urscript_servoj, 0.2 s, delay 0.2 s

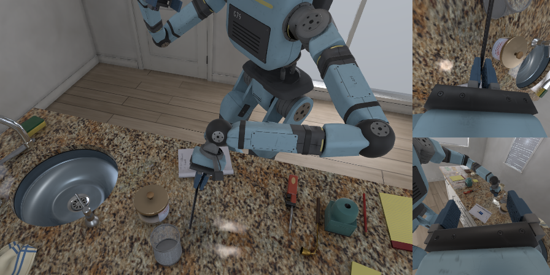R joints 47 24 -25 122 -73 64 -45, 447 -61 483, -15 99 -7, 91 17 38, 94. L joints 46 68 -56 109 -130 72 101, 592 465 146, 45 13 -89, 79 -53 32, 7. Torso joints 426. Camera 820 933 834, -34 -64 -69, -88 47 0
servoj([0.8252, 0.4152, -0.4406, 2.1323, -1.2739, 1.1139, -0.7911]) # right
rq_move(0) # right
servoj([0.8104, 1.1828, -0.9818, 1.9047, -2.2665, 1.2579, 1.7593]) # left
rq_move(235) # left
set_torso([0.426])

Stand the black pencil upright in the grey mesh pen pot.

servoj([0.8278, 0.4147, -0.4405, 2.1315, -1.2737, 1.1142, -0.7891]) # right
servoj([0.8512, 1.1865, -0.8864, 1.7986, -2.0641, 1.1687, 1.9420]) # left
rq_move(255) # left
set_torso([0.425])
